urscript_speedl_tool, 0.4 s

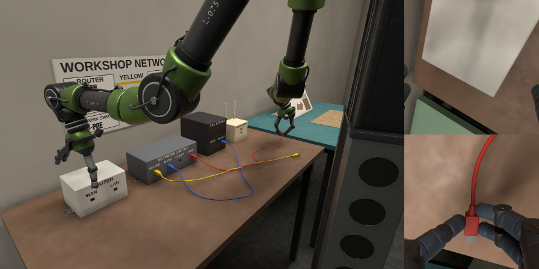R 448 449 1252, -3 100 5, -97 -4 23, 10, tips 0 -14 145, 12 13 146, -12 13 146. L -383 365 657, -30 94 15, 84 34 -42, 126, tips 0 75 145, 12 -74 147, -12 -74 147. Base. Camera 514, 0 35 94, 100 0 0

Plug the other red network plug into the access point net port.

speedl(in_tool([0.025, 0.080, -0.001, -0.02, 0.03, -0.63]), a=5) # right
rq_move(255) # right
set_thumb([0.000, 0.000, 0.000]) # right
set_index([0.000, 0.000, 0.000]) # right
set_middle([0.000, 0.000, 0.000]) # right
speedl(in_tool([0.000, 0.000, 0.000, 0.00, 0.00, 0.00]), a=5) # left
rq_move(0) # left
set_thumb([0.000, 0.000, 0.000]) # left
set_index([0.000, 0.000, 0.000]) # left
set_middle([0.000, 0.000, 0.000]) # left
set_base([0.000, 0.000, 0.000])
